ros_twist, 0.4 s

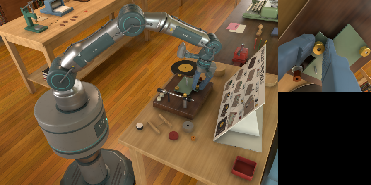R 625 209 71, -24 -4 -97, -96 -14 24, 19. Base. Camera 663 -803 876, -25 73 -63, 97 24 -10

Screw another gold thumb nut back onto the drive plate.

twist: {linear: {x: 0.007, y: 0.017, z: 0.000}, angular: {x: 0.00, y: -0.02, z: -2.23}}
gripper: {position: 0.013}
cmd_vel: {linear: {x: 0.000, y: 0.000}, angular: {z: 0.000}}
